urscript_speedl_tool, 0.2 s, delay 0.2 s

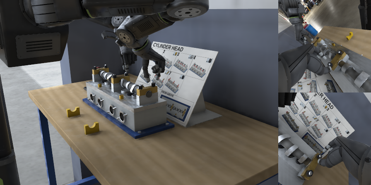R 40 254 976, 0 100 0, 80 0 60, 15, tips 13 20 104, 13 58 105, 5 37 62, -8 34 55, -18 33 50. L -64 253 1146, 0 100 0, -29 -1 96, 15, tips 13 -20 104, 13 -59 105, 5 -36 62, -8 -34 55, -18 -32 50. Base. Camera 442, -1 30 95, 100 3 0

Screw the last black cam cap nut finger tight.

speedl(in_tool([-0.001, 0.000, 0.003, 0.00, 0.00, 0.00]), a=5) # right
rq_move(207) # right
set_thumb([0.000, 0.000, 0.000]) # right
set_index([0.000, 0.000, 0.000]) # right
set_middle([0.000, 0.000, 0.000]) # right
set_ring([0.000, 0.000, 0.000]) # right
set_little([0.000, 0.000, 0.000]) # right
speedl(in_tool([0.026, -0.006, -0.019, 0.00, 0.01, -0.30]), a=5) # left
rq_move(208) # left
set_thumb([0.000, 0.000, 0.000]) # left
set_index([0.000, 0.000, 0.000]) # left
set_middle([0.000, 0.000, 0.000]) # left
set_ring([0.000, 0.000, 0.000]) # left
set_little([0.000, 0.000, 0.000]) # left
set_base([0.000, 0.000, 0.00])
